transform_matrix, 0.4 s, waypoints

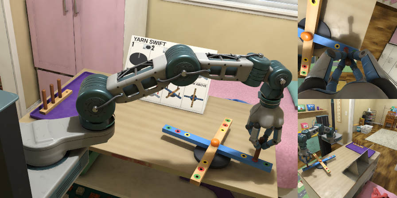R 383 -631 137, 4 -8 -100, -53 -85 5, 10, tips 0 -14 157, 14 0 157, 0 15 157, -15 0 157. Base. Camera -529 -485 773, 82 24 -51, 32 -95 7
matrix: 0.847 -0.529 0.045 0.383 -0.525 -0.847 -0.083 -0.631 0.082 0.046 -0.996 0.137; gripper: 0.010; thumb: 0.000 -0.014 0.157; index: 0.014 0.000 0.157; middle: 0.000 0.015 0.157; ring: -0.015 0.000 0.157
base: 0.000 0.000 0.000

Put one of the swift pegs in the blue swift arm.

matrix: 0.847 -0.529 0.045 0.383 -0.525 -0.847 -0.083 -0.631 0.082 0.047 -0.996 0.131; gripper: 0.000; thumb: 0.000 -0.005 0.153; index: -0.004 -0.001 0.147; middle: -0.001 -0.004 0.146; ring: 0.001 -0.001 0.148
